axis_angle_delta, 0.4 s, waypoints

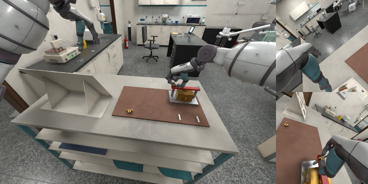R 828 -42 112, 0 0 -100, 39 92 0, 9, tips 24 36 133, 27 76 136, 9 54 93. L 736 460 348, 0 0 -100, -100 0 0, 119, tips 21 14 152, 30 -130 154, 6 -130 154. Camera 223 25 508, 75 22 -63, 29 -96 0

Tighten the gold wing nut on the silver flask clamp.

right position: -0.1 0.0 -0.1; rotation: 0.00 0.00 -1.00 12.3; gripper: 0.5; thumb: 0.0 0.5 0.0; index: 0.0 -0.1 -0.1; middle: 0.0 0.0 0.0
left position: 0.0 0.0 0.0
